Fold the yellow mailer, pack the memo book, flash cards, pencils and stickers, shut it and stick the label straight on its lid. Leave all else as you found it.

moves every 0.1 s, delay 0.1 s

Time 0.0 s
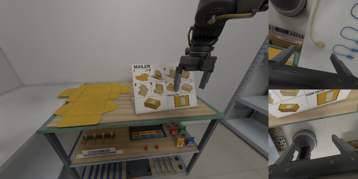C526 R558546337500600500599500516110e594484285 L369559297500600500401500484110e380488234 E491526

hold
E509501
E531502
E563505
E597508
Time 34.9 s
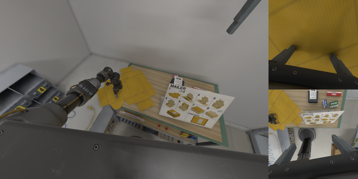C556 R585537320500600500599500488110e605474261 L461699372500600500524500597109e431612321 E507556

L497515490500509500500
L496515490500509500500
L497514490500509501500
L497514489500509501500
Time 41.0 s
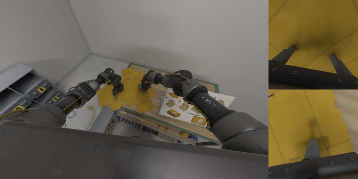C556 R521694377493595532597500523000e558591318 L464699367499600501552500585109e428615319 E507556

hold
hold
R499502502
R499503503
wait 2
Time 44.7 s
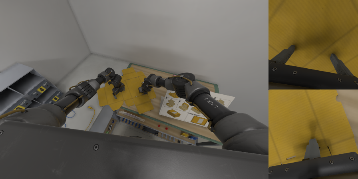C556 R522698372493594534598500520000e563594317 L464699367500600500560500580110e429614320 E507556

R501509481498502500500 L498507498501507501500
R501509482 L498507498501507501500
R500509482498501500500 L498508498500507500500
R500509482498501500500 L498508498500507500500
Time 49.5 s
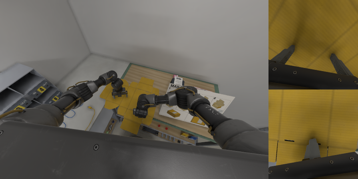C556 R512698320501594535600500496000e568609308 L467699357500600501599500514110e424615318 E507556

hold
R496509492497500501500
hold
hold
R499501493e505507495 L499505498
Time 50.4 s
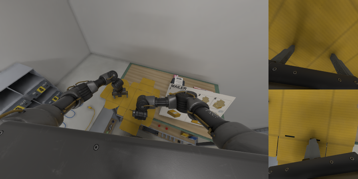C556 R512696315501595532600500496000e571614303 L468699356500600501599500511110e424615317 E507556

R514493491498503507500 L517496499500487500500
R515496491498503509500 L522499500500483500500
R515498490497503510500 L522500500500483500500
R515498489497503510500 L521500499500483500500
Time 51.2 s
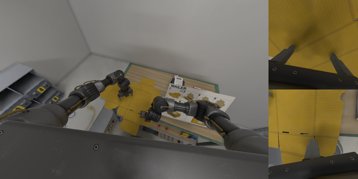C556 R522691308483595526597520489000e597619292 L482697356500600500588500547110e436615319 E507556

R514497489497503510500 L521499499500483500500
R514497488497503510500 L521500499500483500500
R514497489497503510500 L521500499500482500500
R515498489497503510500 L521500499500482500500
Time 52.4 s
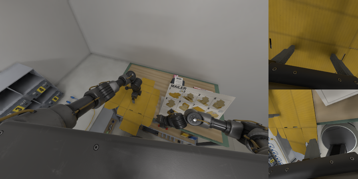C556 R540686295449584519579555472000e635612260 L507697355500600500538500593110e459613316 E507556

R503499497499501503500 L511508496
L507506497
hold
hold
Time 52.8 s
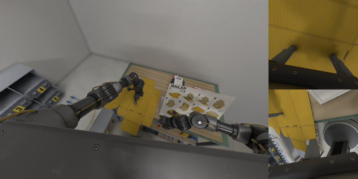C556 R541686294446582519576558470000e637612259 L510699354500600500538500592110e463612316 E507556

hold
R501500501
hold
R502499500
hold
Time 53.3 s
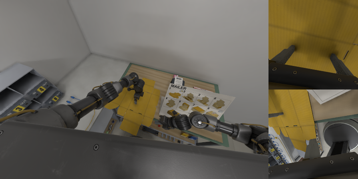C556 R541686294446582519576558470000e637611258 L510699354499600500538500592110e463612316 E507556

hold
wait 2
L502506499
L502507499
L502508499
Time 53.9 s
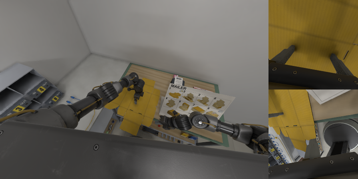C556 R542685294446582519576557470000e637611258 L510699354499600500538500592110e463612316 E507556

hold
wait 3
L501508498
L500508496
L499508493
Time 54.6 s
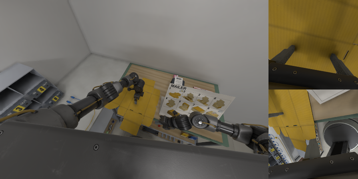C556 R542685294446582519576557470000e637611259 L510699354499600500538500592110e463612317 E507556

L498508490
L497508488
L496508487
L495508487
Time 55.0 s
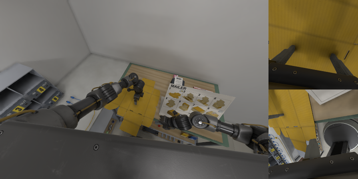C556 R542685294446582519576558470000e637611258 L510699352500600500538500593110e460615315 E507556

L495508488
L494508489
L494509489
L494509489500500500500
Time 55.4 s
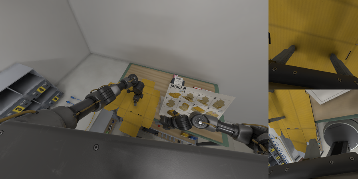C556 R542685294446582519576558470000e637611258 L509699349500600500538500593110e458617314 E507556

hold
hold
L496509496
hold
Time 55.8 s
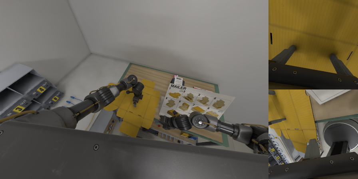C556 R542685294446582519576558470000e637611258 L508699347500600500538500593109e457618313 E507556

hold
R500510502500501499500
R500520504501501499500
R501526505501501499500
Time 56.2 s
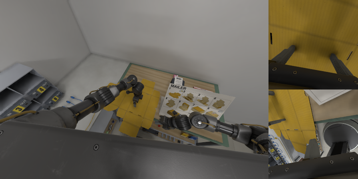C556 R542689295446582519576557470000e635613258 L508699347500600500538500593109e457618313 E507556

R502525505502501499500
R502516503
R501507501500501499500
hold
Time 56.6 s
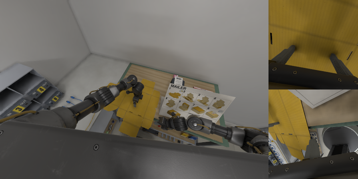C556 R542696296447582521577557470000e633616256 L508699347500600500538500593109e456618313 E507556

hold
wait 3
R498500500
hold
hold
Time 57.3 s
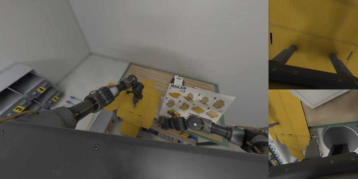C556 R542696296448583521577556469000e633616256 L508699347500600500538500593109e457618313 E507556

hold
hold
R499503501
R499505502
R498506502
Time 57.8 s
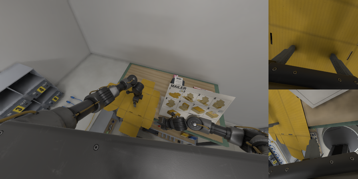C556 R542697296448583521577556469000e633617256 L508699347500600500538500593109e457618313 E507556

R498506502
R498506501e498501502
R499507501
R499507501
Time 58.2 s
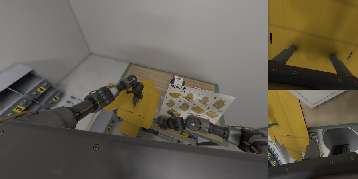C556 R541699296448583521577556469000e632617257 L508699347500600500538500593109e457618313 E507556

R499506502
R499506502
R499506502
R498506502
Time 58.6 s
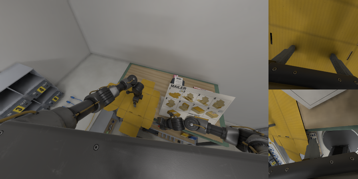C556 R541702297448583521577556469000e630619257 L508699347500600500538500593109e457618313 E507556

R498506501
R499506501
R498505501
R496503503
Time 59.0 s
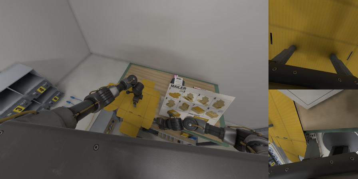C556 R540704297448583521577556469000e629620257 L508699347500600500538500593109e457618313 E507556

R494502503
R494502503
R494502503
R495502503
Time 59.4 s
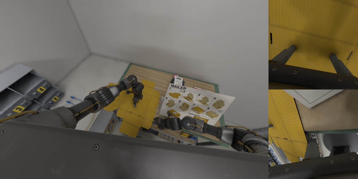C556 R538705298448583521577556469000e627621258 L508699347500600500538500593109e457618313 E507556

hold
hold
hold
R499499500501500501500
R498496500
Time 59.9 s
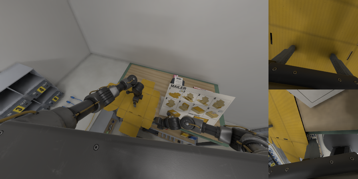C556 R538705299447582522576557469000e627622258 L508699347500600500538500593109e457618313 E507556

R498494499
R498493500
R499494500
R499494500
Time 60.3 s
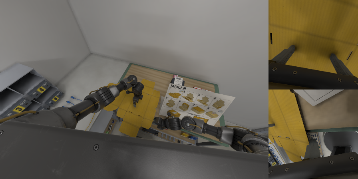C556 R537702298447582522576557470000e628621258 L508699347500600500538500593109e457618313 E507556

R498494500
R498494501
R498493501
R498493501
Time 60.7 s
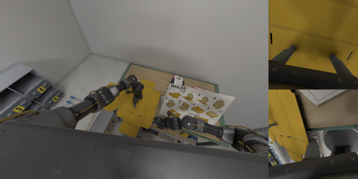C556 R537700298447582522576557470000e628620258 L508699347500600500538500593109e456618313 E507556

R498493501
R498493501
R497493502
R496493502
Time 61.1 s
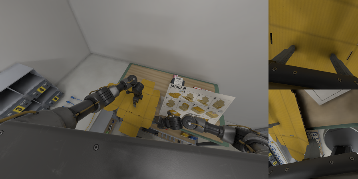C556 R536698298447582522576557470000e629620259 L508699347500600500538500593109e456618313 E507556

R496493503
R497494504
R497494505
R498494507
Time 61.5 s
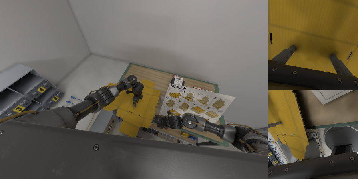C556 R536696299447582521576557470000e629619260 L508699347500600500538500592109e456618313 E507556

R498494508
R498495509e500496508
R498495509
R498495510
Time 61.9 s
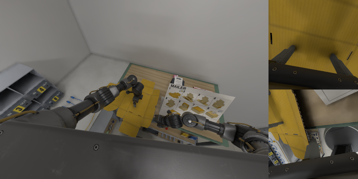C556 R535694300447582521576557470000e629619261 L508699347500600500538500593109e456618313 E507556

R497495511
R497495511
R500501501500500500500
hold
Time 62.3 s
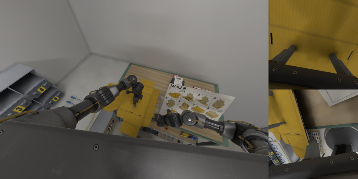C556 R534693301447582521576557470000e629618264 L507699347500600500537500593109e456618313 E507556

hold
hold
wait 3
R498498502
R497496502500501500500
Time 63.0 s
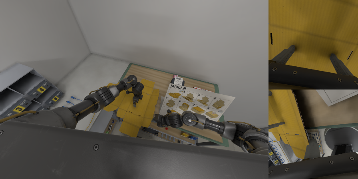C556 R535693300447582521577557470000e629618263 L507699347500600500537500593109e456618313 E507556

R496494503
R496494503
R495494504
R495495504
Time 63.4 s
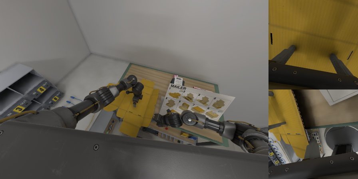C556 R534692301447582521576557469000e628618264 L507699347500600500537500593109e456618313 E507556

R495495504
R495495504
R494495505
R494496505
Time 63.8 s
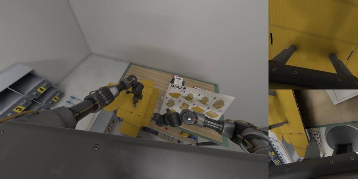C556 R532690301447582521576557469000e627618265 L507699347500600500537500593109e456618313 E507556

R494497505
R494497505
R493497505
R492498505
